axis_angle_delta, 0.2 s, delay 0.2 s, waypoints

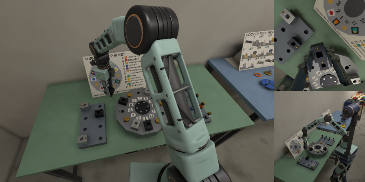R 504 324 147, 0 1 -100, 96 -27 0, 39. Base. Camera -2 138 723, 65 2 -76, 3 -100 0

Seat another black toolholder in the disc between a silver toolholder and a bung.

position: 4.4 -10.9 2.0; rotation: -0.01 0.01 -1.00 38.7; gripper: 2.8
base: 0.0 0.0 0.0
